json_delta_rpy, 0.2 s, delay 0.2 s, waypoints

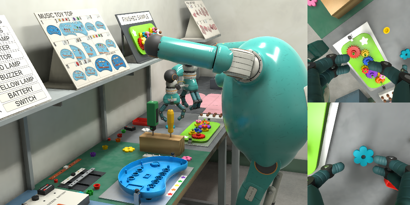R 477 -142 42, -1 0 -100, 88 48 -1, 55, tips 0 -37 134, 12 35 136, -12 35 135. L 310 18 162, 0 -1 -100, 85 -52 1, 33, tips 0 26 129, 12 -24 131, -12 -24 131. Base. Camera -389 1736 677, 45 -86 -25, -89 -45 -3

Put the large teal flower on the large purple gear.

{"right": {"position": {"x": 12.2, "y": 12.1, "z": -9.0}, "rotation": {"roll": -0.3, "pitch": -0.5, "yaw": 0.6}, "grip": 0.44, "thumb": {"thumb_x": 0.0, "thumb_y": -0.2, "thumb_z": 0.0}, "index": {"index_x": 0.0, "index_y": 0.3, "index_z": 0.1}, "middle": {"middle_x": 0.0, "middle_y": 0.3, "middle_z": 0.1}}, "left": {"position": {"x": -14.9, "y": 121.8, "z": 42.5}, "rotation": {"roll": 0.5, "pitch": 0.4, "yaw": 1.1}, "grip": 0.25, "thumb": {"thumb_x": 0.0, "thumb_y": -0.5, "thumb_z": 0.0}, "index": {"index_x": 0.0, "index_y": 0.8, "index_z": -0.1}, "middle": {"middle_x": 0.0, "middle_y": 0.4, "middle_z": -0.1}}, "base": {"forward": 0.1, "left": -0.4, "turn_left": 0.0}}
